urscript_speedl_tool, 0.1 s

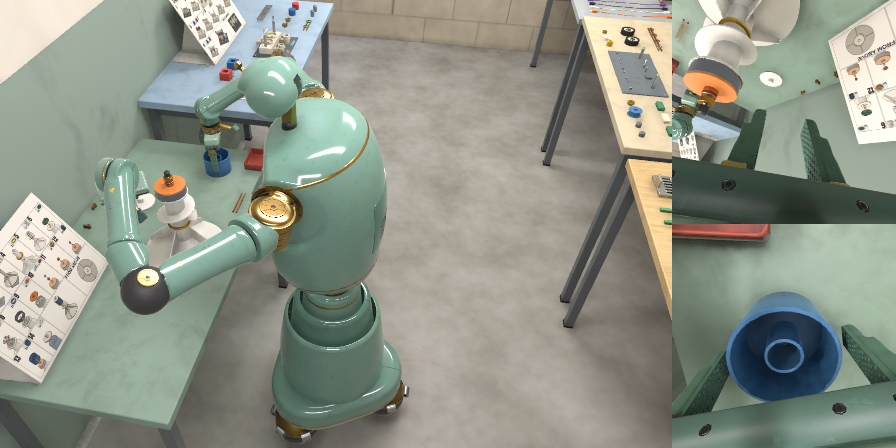R -425 1221 1639, 0 100 0, 8 0 -100, 110. L -523 919 1073, -27 77 58, -91 0 -42, 36. Base. Camera 1992, 0 69 73, 100 0 0

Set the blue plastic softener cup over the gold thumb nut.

speedl(in_tool([0.004, 0.001, 0.035, 0.00, 0.00, 0.00]), a=5) # right
rq_move(1) # right
speedl(in_tool([0.000, 0.000, 0.000, 0.00, 0.00, 0.00]), a=5) # left
rq_move(171) # left
set_base([0.000, 0.000, 0.00])
